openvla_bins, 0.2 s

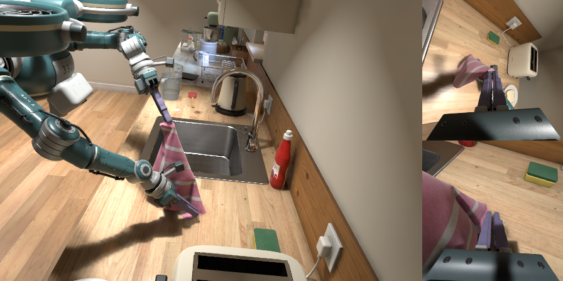R -52 217 983, 62 58 53, 28 47 -84, 5. L -124 -61 921, 44 89 -6, 27 -20 -94, 2. Camera 1576, 11 -89 -45

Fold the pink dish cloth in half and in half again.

128 128 128 128 128 128 24 128 128 128 128 128 128 14
